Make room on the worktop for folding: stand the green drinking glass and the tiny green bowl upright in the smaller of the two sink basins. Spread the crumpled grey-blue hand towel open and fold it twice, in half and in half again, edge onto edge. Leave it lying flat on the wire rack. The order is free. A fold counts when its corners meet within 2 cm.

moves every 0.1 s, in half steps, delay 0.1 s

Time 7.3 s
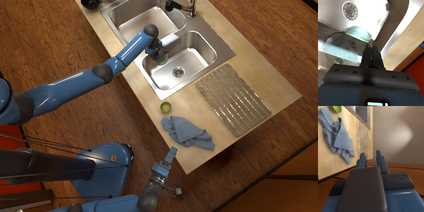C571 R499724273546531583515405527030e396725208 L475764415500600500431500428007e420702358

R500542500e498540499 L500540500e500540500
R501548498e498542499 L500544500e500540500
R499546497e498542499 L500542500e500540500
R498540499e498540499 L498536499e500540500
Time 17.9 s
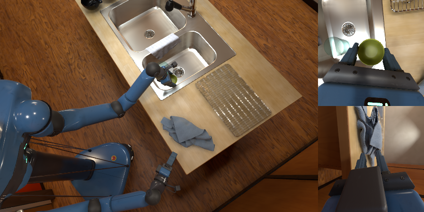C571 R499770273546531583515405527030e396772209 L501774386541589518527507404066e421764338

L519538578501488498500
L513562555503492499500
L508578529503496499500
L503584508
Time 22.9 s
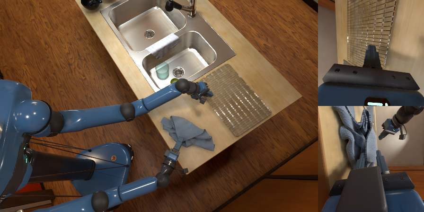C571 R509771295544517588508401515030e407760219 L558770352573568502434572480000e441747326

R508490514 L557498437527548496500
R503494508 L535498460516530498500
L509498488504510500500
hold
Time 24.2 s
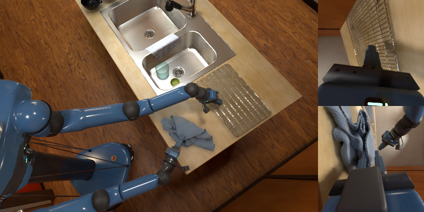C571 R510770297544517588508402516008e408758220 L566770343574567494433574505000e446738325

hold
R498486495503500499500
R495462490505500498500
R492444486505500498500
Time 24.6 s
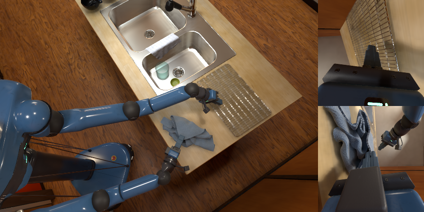C571 R510768296545516588507401514003e408759219 L566770343574567494433574505000e446738325

R490440483505500498500
R490434481506500496500
R492424477506498496500
R489414472505498498500
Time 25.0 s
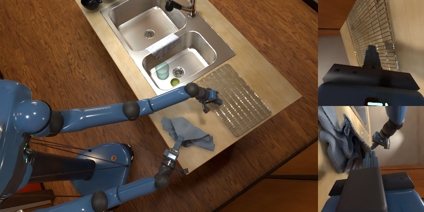C571 R508753292545512589505401511003e407761217 L566770343574567494433574505000e446738325

R487402467505498498500
R487396463505498498500
R486392460
R486390460504498500500
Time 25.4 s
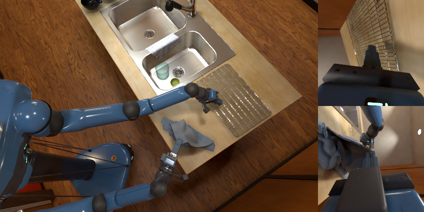C571 R505732284544508589503400507003e409759214 L566770343574567494433574505000e446738325

R488392461505496498500
R487392463
R488392461503498497500
R485392462505498498500
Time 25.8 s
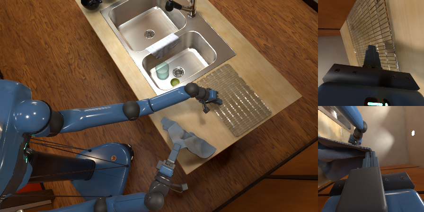C571 R503707275543506590502400505003e415751210 L566770343574567494433574505000e446738325

R485394462504496500500
R485398462503496499500
R485400462503498497500
R485400462505498498500
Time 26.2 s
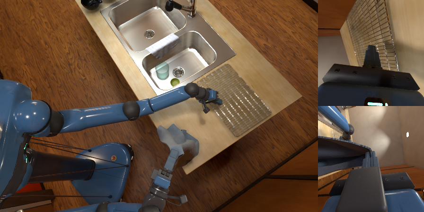C571 R499684267541503591501400503003e422740206 L566770343574567494433574505000e446738325

R485400462505496498500
R482402463
R483402461503498499500
R485400462505496498500
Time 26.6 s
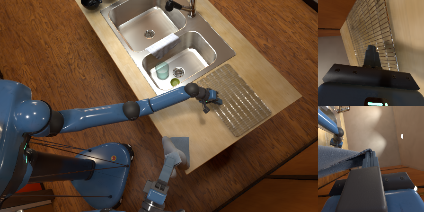C571 R496662258539500592500400500003e428726201 L566770343574567494433574505000e446738325

R485402462505496498500
R485402462
R482402463503498497500
R486420471503496497500
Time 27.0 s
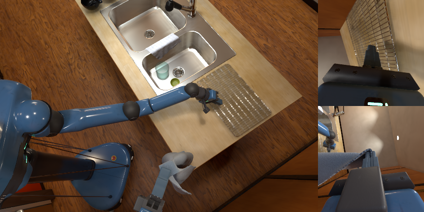C571 R493640250537498593499400498003e431709195 L566770343574567494433574505000e446738325

R493460484503498499500
hold
hold
R499498502
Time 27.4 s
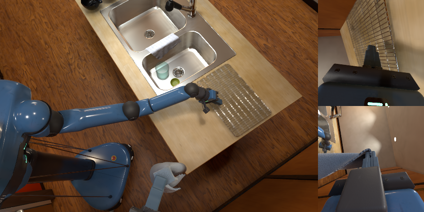C571 R491633247536496593498400497003e432705193 L566770343574567494433574505000e446738325

hold
hold
hold
hold
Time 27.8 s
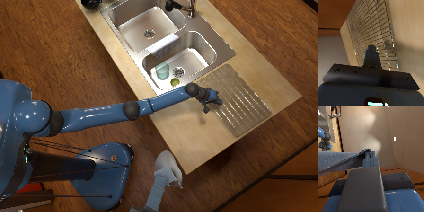C571 R491633247536496593498400497003e432705194 L566770343574567494433574505000e446738325

hold
hold
hold
hold
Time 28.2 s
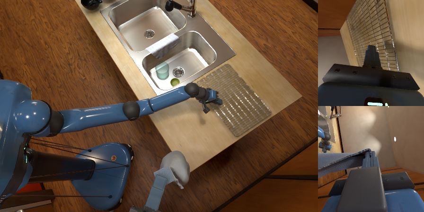C571 R491633247536496593498400497003e432705194 L566770343574567494433574505000e446738325

hold
hold
hold
hold
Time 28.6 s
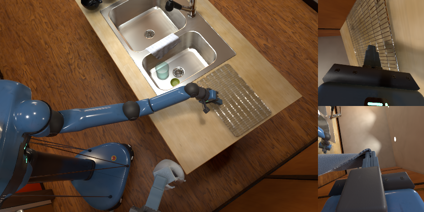C571 R491633247536496593498400497003e432705194 L566770343574567494433574505000e446738325

hold
hold
hold
hold
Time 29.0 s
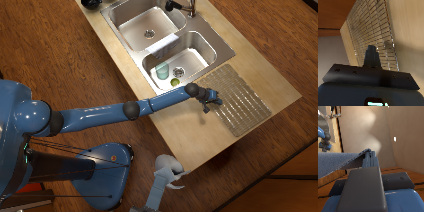C571 R491633247536496593498400497003e432705194 L566770343574567494433574505000e446738325

hold
hold
hold
hold
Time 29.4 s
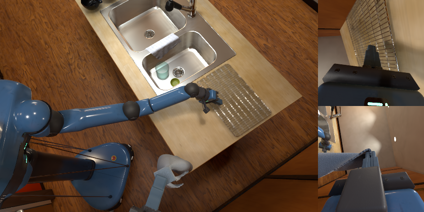C571 R491633247536496593498400497003e432705194 L566770343574567494433574505000e446738325

hold
hold
hold
hold
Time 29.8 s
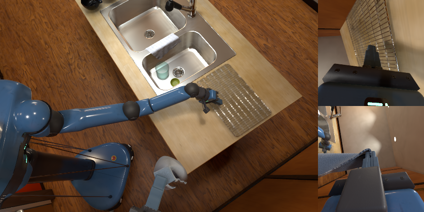C571 R491633247536496593498400497003e432705194 L566770343574567494433574505000e446738325

hold
hold
hold
hold
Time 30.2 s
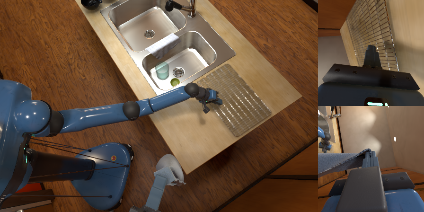C571 R491633247536496593498400497003e432705194 L566770343574567494433574505000e446738325

hold
hold
hold
hold
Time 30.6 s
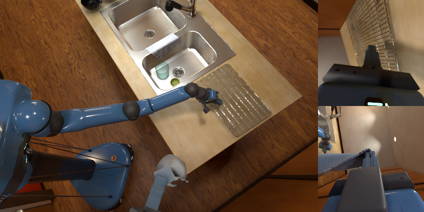C571 R491633247536496593498400497003e432705194 L566770343574567494433574505000e446738325

hold
hold
hold
hold
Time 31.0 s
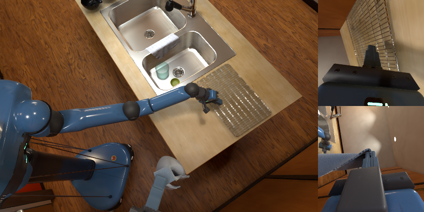C571 R491633247536496593498400497003e432705194 L566770343574567494433574505000e446738325

hold
hold
hold
hold
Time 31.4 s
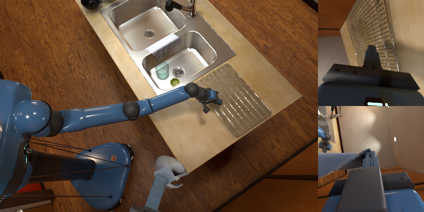C571 R491633247536496593498400497003e432705194 L566770343574567494433574505000e446738325

hold
hold
hold
hold
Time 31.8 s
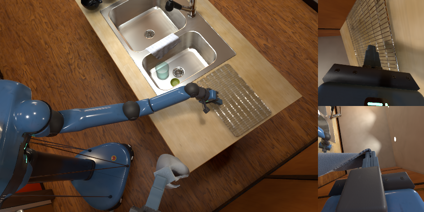C571 R491633247536496593498400497003e432705194 L566770343574567494433574505000e446738325

hold
hold
hold
hold
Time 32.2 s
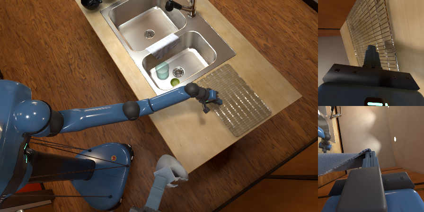C571 R491633247536496593498400497003e432705194 L566770343574567494433574505000e446738325

hold
hold
hold
hold
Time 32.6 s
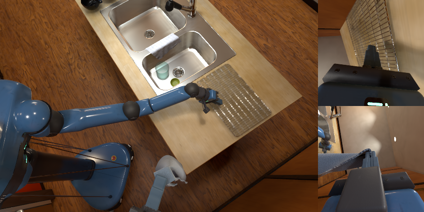C571 R491633247536496593498400497003e432705194 L566770343574567494433574505000e446738325

hold
hold
hold
hold
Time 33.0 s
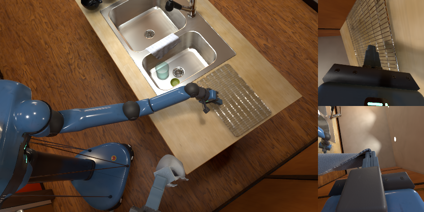C571 R491633247536496593498400497003e432705194 L566770343574567494433574505000e446738325

hold
hold
hold
hold
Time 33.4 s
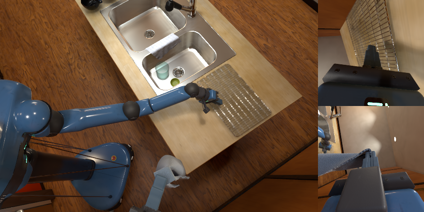C571 R491633247536496593498400497003e432705194 L566770343574567494433574505000e446738325

hold
hold
hold
hold
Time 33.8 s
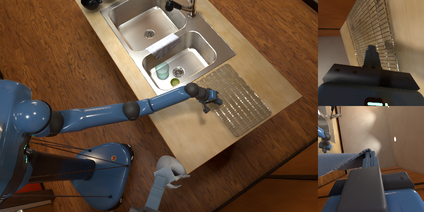C571 R491633247536496593498400497003e432705194 L566770343574567494433574505000e446738325

R498498499505500510500 L500520500
R498498499508500523500 L500542500
R500498500511500528500 L500548500
R500498500514500531500 L500542500
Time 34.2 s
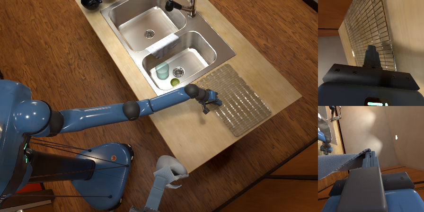C571 R491632247536496593510401493003e432705194 L566776343574567494433574505000e446738325

R500498500515498538500 L499530502
R498496499515498543500 L496518499
R498496499517500545500 L479508487
R498496499517500545500 L459506473
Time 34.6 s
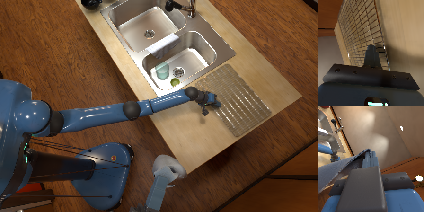C571 R491632247536496593535408483003e432704194 L567781343574567494434575505000e446738325

R497496501520500549500 L449506467
R500496500523500561500 L444506463
R502498501529498574500 L436506460
R500496500534498582500 L433506458
